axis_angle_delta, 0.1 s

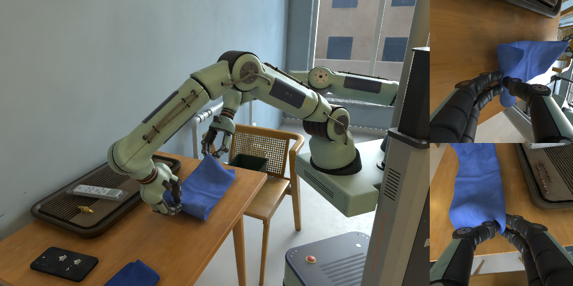R 342 552 804, -40 53 -75, 80 60 0, 0, tips 0 -11 177, 15 8 179, -15 7 179. L 33 764 828, 39 -39 -83, 59 -59 55, 0, tips 0 13 177, 15 -8 179, -15 -7 178. Camera -782 873 1384, 87 -26 -41, -30 -95 -4

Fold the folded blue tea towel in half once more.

right position: 0.4 -0.1 -1.2; thumb: 0.0 2.1 -1.1; index: 0.0 -1.7 -0.8; middle: 0.0 -1.7 -0.8
left position: -0.8 1.1 -2.4; rotation: -0.40 -0.92 0.05 1.2; thumb: 0.0 -1.2 -0.5; index: 0.0 0.9 -0.4; middle: 0.0 0.7 -0.3
